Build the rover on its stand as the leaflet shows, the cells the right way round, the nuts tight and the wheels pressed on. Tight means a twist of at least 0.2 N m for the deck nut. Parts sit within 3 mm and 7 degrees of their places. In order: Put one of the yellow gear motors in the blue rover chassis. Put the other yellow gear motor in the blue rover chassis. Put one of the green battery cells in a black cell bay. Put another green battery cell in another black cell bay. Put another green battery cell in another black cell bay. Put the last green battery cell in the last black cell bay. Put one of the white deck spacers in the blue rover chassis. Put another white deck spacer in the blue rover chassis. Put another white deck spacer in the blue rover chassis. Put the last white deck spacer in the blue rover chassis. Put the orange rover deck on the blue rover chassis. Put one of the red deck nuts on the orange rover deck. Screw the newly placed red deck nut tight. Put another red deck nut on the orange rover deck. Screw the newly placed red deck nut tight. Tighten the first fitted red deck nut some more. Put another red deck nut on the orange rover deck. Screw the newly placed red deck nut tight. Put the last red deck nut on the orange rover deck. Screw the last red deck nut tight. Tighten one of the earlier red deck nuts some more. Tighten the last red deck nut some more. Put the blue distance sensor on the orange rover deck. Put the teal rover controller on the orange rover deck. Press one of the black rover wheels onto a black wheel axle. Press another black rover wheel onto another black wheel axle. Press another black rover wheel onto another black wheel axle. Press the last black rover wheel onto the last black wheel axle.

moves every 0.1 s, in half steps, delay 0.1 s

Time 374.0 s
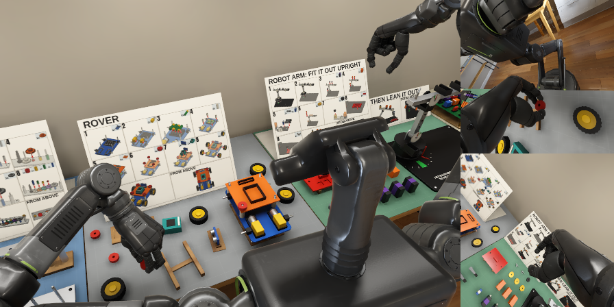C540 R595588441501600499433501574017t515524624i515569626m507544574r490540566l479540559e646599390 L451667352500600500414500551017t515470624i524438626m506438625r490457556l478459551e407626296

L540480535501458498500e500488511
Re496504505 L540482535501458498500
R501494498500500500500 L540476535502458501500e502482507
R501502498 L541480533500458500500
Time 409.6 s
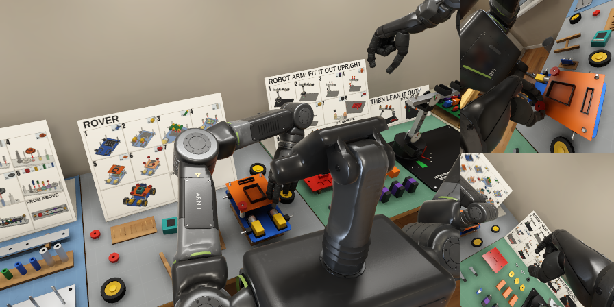C540 R595588441501600499433502574017t515524624i515569626m507544574r490540566l479540559e646599391 L530664402500600499530501596018t515471625i524440625m507438626r490457555l478459551e479613382

hold
Lt500487497
Lt500494498i500502499m500502499
Lt500501500i500499500m500499500
Lt500501500
Lt500501500i500498500m500498500
Lt500502500i500497500m500497500
Lt500503500i500496500m500496500
Lt500508499i500490500m500490499r500502504l500500503
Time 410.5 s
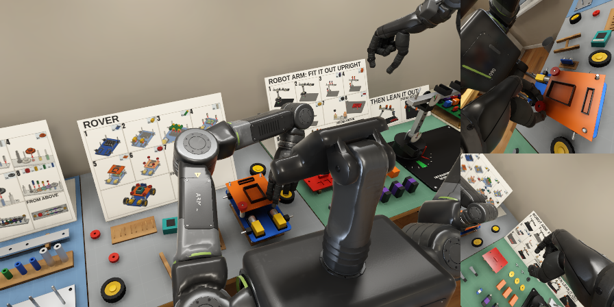C540 R595588441501600499433502574017t515524624i515569626m507544574r490540566l479540559e646599391 L530664401500600500530501595023t515474625i524437625m507436626r490457555l478459551e479613382

Lt500506499i500491500r500501503l500501503
Lt500504500r500502507l501502506
Lm500498500r500501504l500501503
Lt500499500
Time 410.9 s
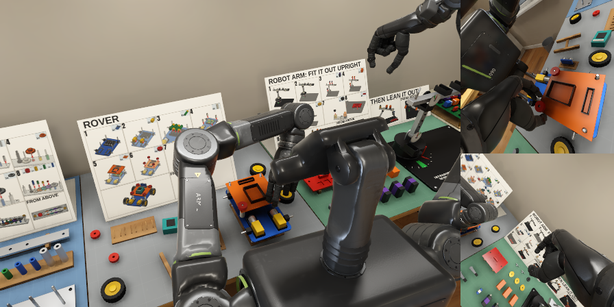C540 R595588441501600499433502574017t515524624i515569626m507544574r490540566l479540559e646599391 L530664401500600500530501595039t515481624i524428625m507426625r490459559l478460554e479613382

Li499499500r500500502l500500502
Lr500500502
Lr500500502
L499498497500494500500r500500502l500500502
L499498497500488500500r500500502
